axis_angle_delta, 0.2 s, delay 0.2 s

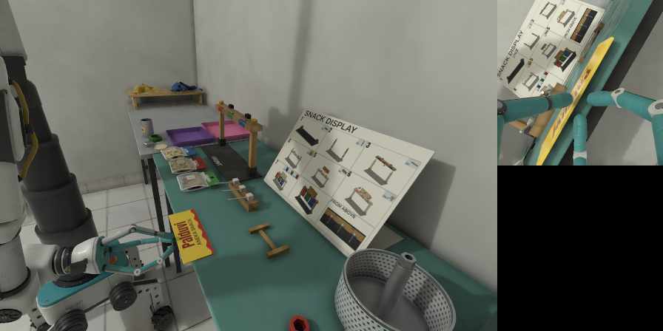R 189 -466 -2, 90 -43 0, 0 0 -100, 19, tips 0 -16 200, 14 8 200, -14 8 200. Base. Camera 29 -911 441, 62 65 -45, 74 -67 4

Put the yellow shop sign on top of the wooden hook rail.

position: 1.9 -1.0 0.0; gripper: 2.0; index: 0.0 0.0 0.0; middle: 0.0 0.0 0.0
base: 0.0 0.0 0.0
